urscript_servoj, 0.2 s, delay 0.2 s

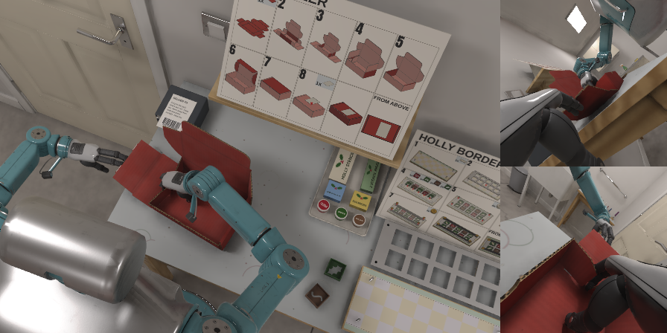R joints 55 16 -75 93 61 -58 -16, 392 66 877, 1 0 -100, 10 100 0, 51, tips 15 15 124, 21 80 125, 4 81 125. L joints 8 41 -10 70 129 -79 -107, 389 278 859, 20 -68 -71, -19 68 -71, 96, tips 15 13 123, 21 -106 124, 5 -105 125. Torso joints 360. Base. Camera 23 -333 2281, 35 17 -92, 44 -90 0
servoj([0.9536, 0.2764, -1.3060, 1.6272, 1.0645, -1.0055, -0.2844]) # right
rq_move(119) # right
set_thumb([0.015, 0.015, 0.124]) # right
set_index([0.021, 0.080, 0.125]) # right
set_middle([0.004, 0.081, 0.125]) # right
servoj([0.1427, 0.7167, -0.1665, 1.2145, 2.2481, -1.3758, -1.8719]) # left
rq_move(0) # left
set_thumb([0.015, 0.013, 0.123]) # left
set_index([0.021, -0.106, 0.124]) # left
set_middle([0.005, -0.105, 0.125]) # left
set_torso([0.360])
set_base([0.000, 0.000, 0.0000])

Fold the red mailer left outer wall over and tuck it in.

servoj([0.9493, 0.2761, -1.3114, 1.6138, 1.0625, -1.0069, -0.2886]) # right
rq_move(114) # right
set_thumb([0.015, 0.011, 0.124]) # right
set_index([0.022, 0.080, 0.125]) # right
set_middle([0.004, 0.078, 0.125]) # right
servoj([0.1840, 0.7550, -0.1912, 1.3395, 2.2286, -1.3865, -1.7485]) # left
set_middle([0.005, -0.107, 0.125]) # left
set_base([0.000, 0.000, 0.0002])
